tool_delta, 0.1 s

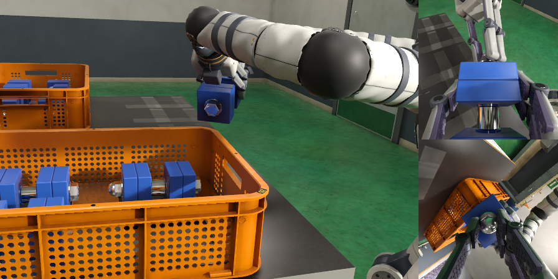R 55 167 1005, -7 39 -92, 75 -59 -31, 24. L 42 173 943, 20 58 79, 97 -1 -25, 69. Camera 363, 2 30 95, 100 -5 0

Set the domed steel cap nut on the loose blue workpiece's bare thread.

R500500501500500500476 L500500498500499500490
